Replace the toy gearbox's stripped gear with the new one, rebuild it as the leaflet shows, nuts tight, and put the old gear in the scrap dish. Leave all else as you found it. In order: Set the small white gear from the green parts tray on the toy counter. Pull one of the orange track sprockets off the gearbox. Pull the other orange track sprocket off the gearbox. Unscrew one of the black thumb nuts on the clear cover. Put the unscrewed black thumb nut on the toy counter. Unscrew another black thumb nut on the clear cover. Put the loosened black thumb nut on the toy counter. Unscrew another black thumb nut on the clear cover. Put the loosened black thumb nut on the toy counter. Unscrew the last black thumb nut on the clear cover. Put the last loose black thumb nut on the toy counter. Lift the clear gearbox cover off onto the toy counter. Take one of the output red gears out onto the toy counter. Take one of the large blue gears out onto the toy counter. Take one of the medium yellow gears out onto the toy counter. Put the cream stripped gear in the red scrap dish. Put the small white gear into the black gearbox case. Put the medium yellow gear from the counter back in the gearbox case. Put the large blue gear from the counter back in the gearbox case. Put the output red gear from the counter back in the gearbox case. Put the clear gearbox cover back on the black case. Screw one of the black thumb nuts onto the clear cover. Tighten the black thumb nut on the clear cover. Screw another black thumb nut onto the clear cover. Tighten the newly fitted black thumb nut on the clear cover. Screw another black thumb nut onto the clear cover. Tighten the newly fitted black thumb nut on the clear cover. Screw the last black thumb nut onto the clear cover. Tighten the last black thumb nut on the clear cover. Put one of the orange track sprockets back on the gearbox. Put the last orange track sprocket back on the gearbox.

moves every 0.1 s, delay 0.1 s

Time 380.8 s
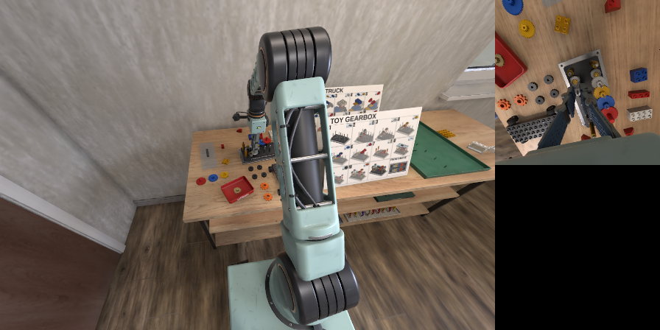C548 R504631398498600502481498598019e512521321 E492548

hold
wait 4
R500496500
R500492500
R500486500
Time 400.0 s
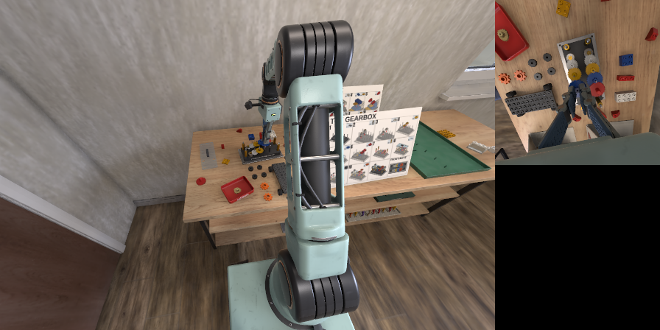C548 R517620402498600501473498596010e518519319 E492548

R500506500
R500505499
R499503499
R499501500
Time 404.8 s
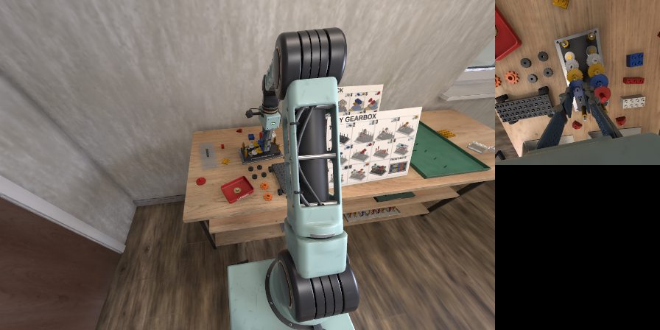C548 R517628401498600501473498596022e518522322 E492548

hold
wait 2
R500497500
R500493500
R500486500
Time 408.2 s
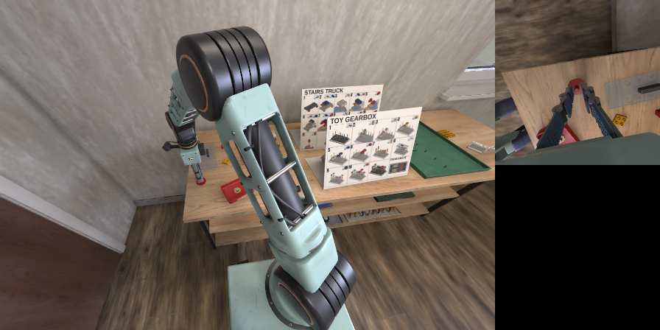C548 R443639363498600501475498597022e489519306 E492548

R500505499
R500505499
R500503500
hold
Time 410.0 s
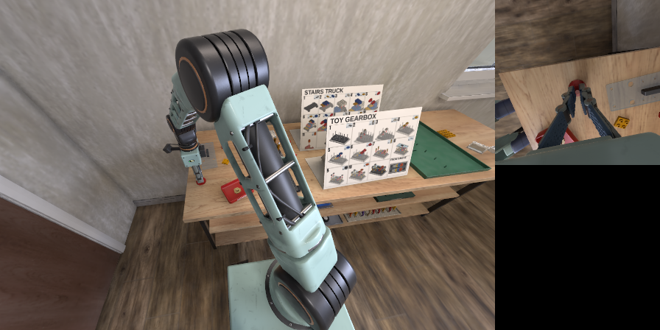C548 R443641362498600501475498597011e488520307 E492548

R500485500
R502480501
R508476505
R516476509
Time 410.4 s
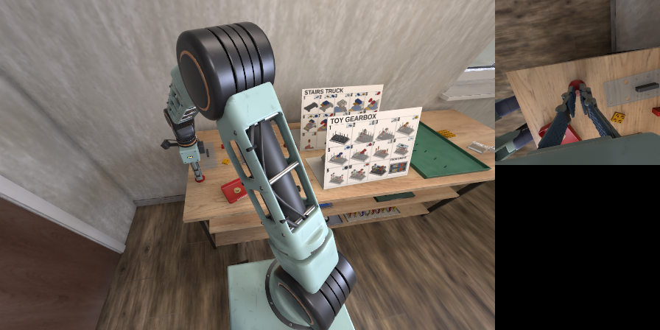C548 R443635363498600502475498597011e490518305 E492548

R525480515
R531485519
R534489520
R535490520500499500500
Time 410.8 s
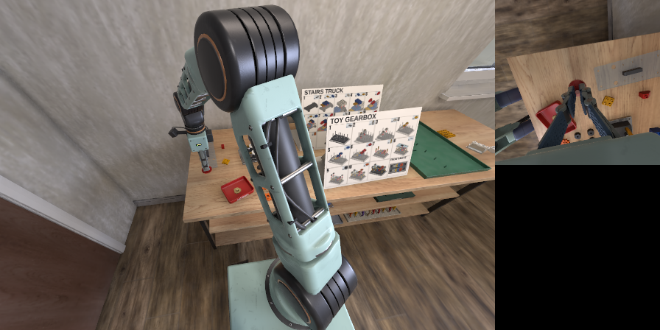C548 R453626368497600501475498597011e496514304 E492548

R534492519
R533494519
R533494519
R535494520500499499500
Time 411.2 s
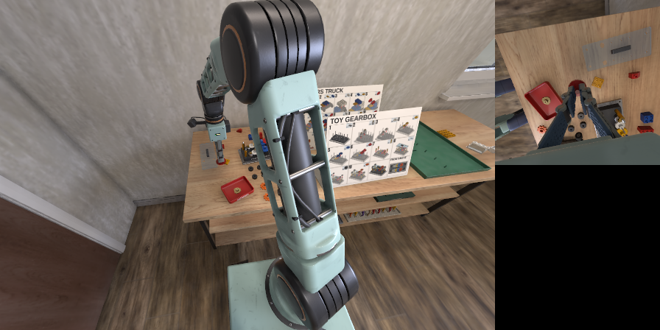C548 R468622377497600501474498597011e502513306 E492548

R535495519
R536496518
R537497516
R537497515
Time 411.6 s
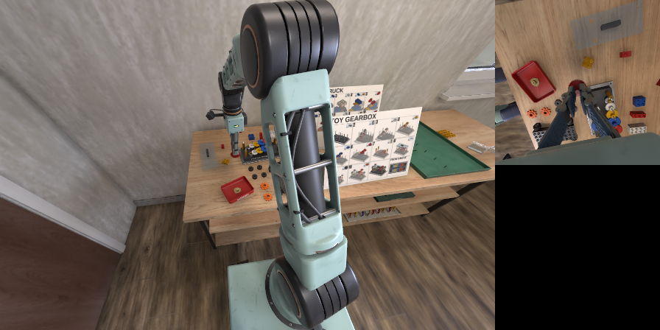C548 R484620385498600501473498596011e508514309 E492548

R538497515
R538497515
R537497516501499500500
R536497516
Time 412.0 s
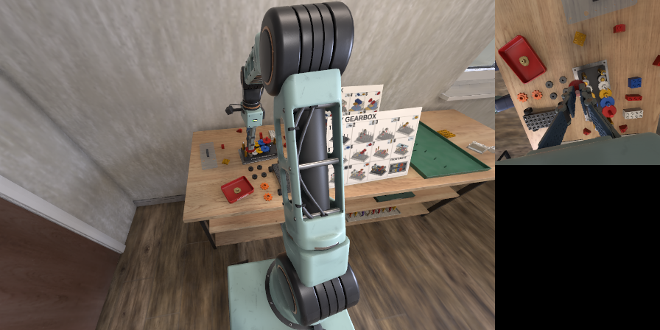C548 R501618392498600501473498596011e513515312 E492548

R534498516
R532499516500500499500
R526501515
R521503513
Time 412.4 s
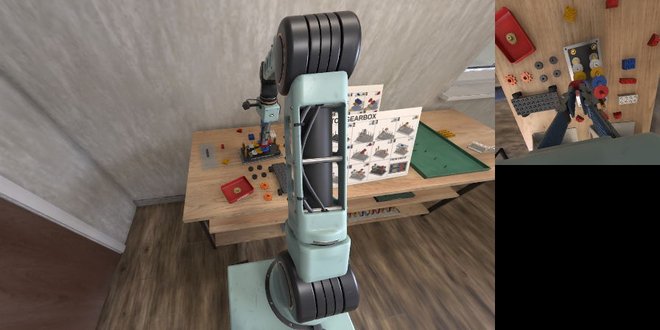C548 R516617399498600501472498596011e518517317 E492548

R514502509
R508501505
R504501502
R501503500
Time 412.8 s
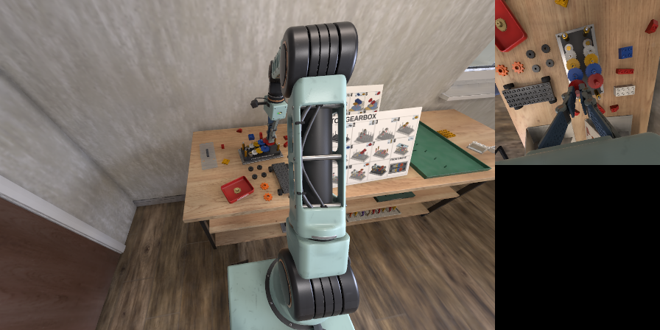C548 R523618403498600501472498596011e521520320 E492548

R500505499
R500506500
R500506500
R500506500
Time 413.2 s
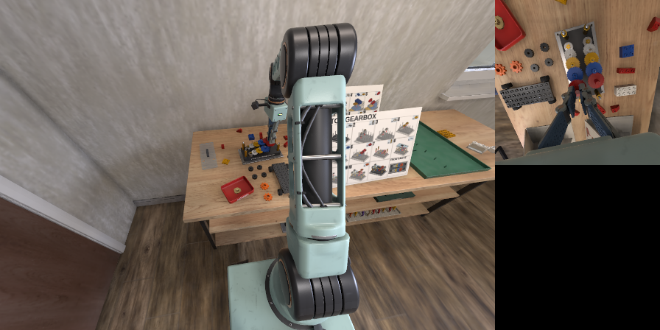C548 R523620403498600502472498596011e521520321 E492548

R500504500
R499502500
R499501500
hold
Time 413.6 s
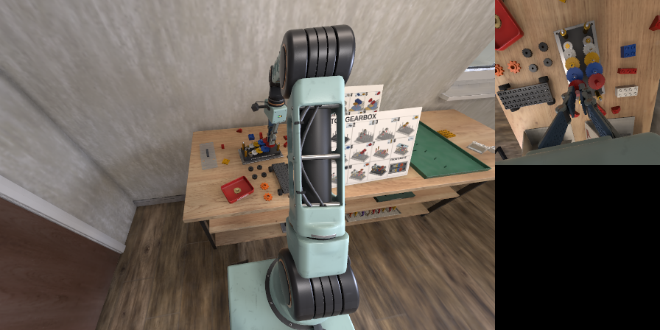C548 R523622403498600502472498596011e521521321 E492548

hold
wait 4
R501500500
R502499500
hold
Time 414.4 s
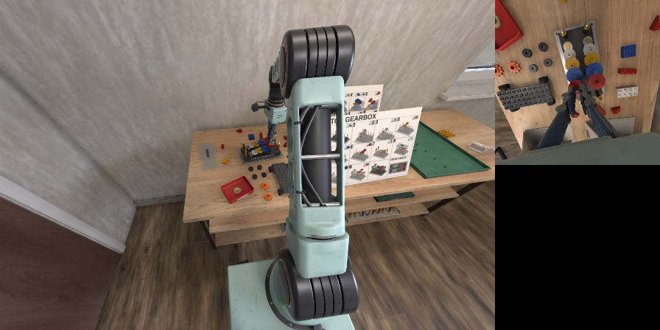C548 R523622403498600502472498596011e521521321 E492548

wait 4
R499501499
hold
R499501500
hold
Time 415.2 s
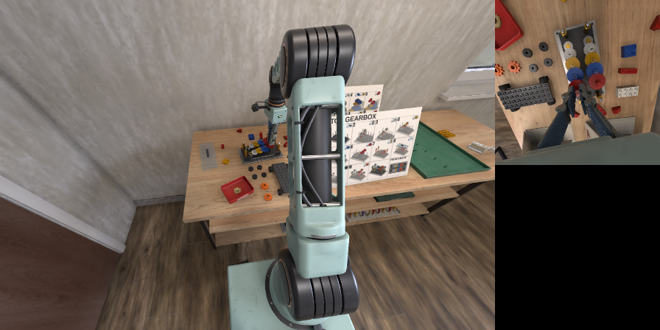C548 R523622403498600502472498596011e521521321 E492548

hold
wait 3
R500502500
R500503500e505501501
R501503500
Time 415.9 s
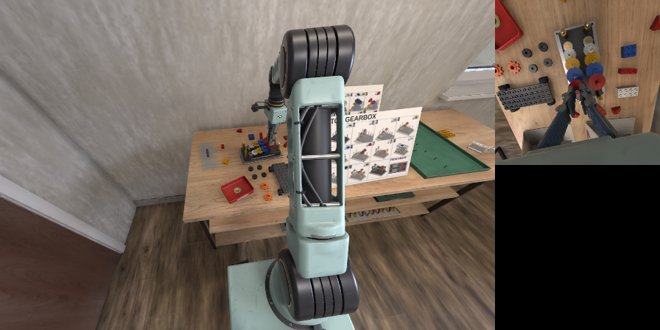C548 R523623403498600502472498596011e521521321 E492548

R501502500
R500502499
hold
hold
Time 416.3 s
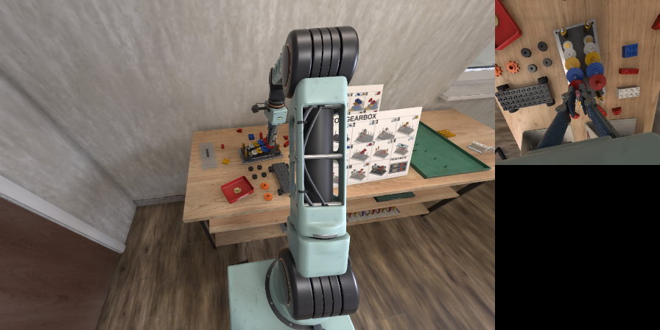C548 R523624403498600502472498596011e522521322 E492548

R500500500
hold
hold
R500501500
R500502500
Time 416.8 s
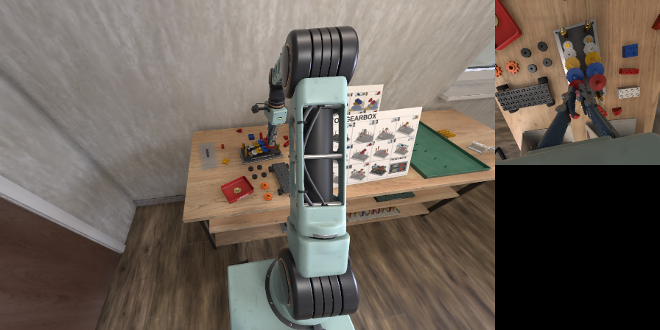C548 R523624403498600502472498596011e522521322 E492548

R500503500
R501504500
R500504500
R500504499
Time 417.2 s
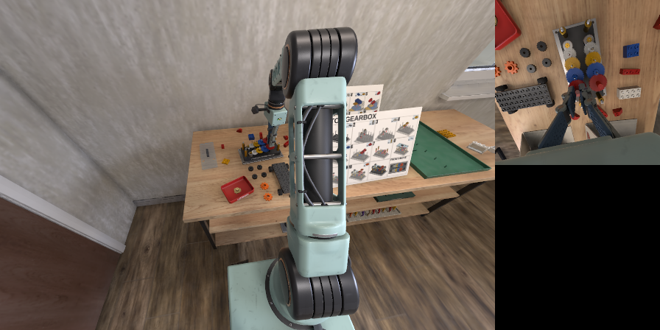C548 R523625403498600502472498596011e522521322 E492548

R500503500
hold
hold
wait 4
R500502500500500500514
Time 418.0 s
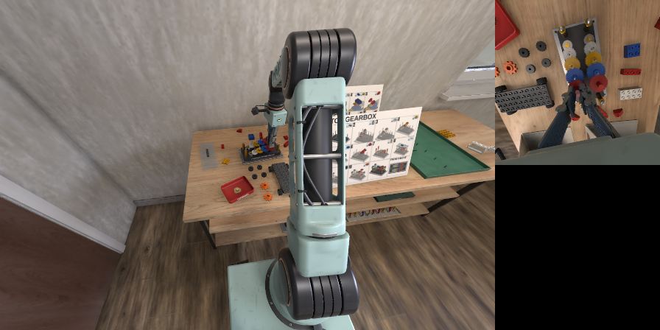C548 R523626403498600502472498596011e522522322 E492548

R500502500500500500511
hold
hold
hold
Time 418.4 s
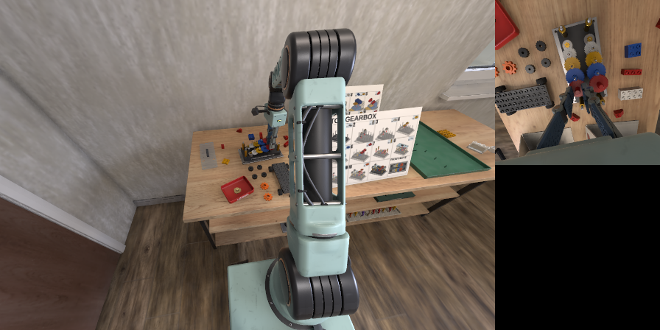C548 R523626403498600502472498596023e522522322 E492548

hold
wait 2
R500497500
R500492499
R501485500
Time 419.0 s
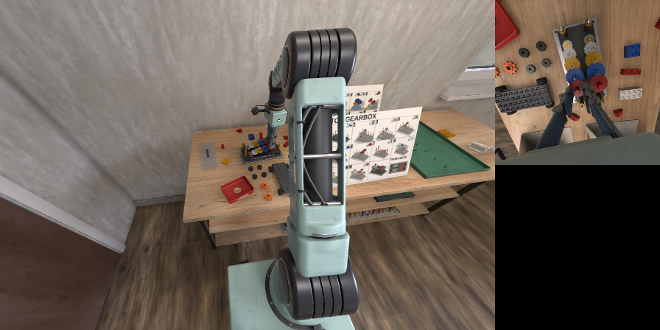C548 R523625403498600502472498596022e522521322 E492548

R499481501500499500500
R489484500499494500500
R477489499499488500500
R470494500500485500500
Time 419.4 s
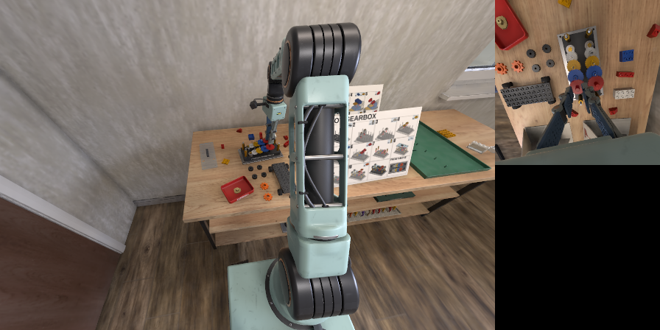C548 R520618403498600501466498594022e521520320 E492548

R468498500500484500500
R467500500500483500500
R467500500500482500500
R468499501500482500500
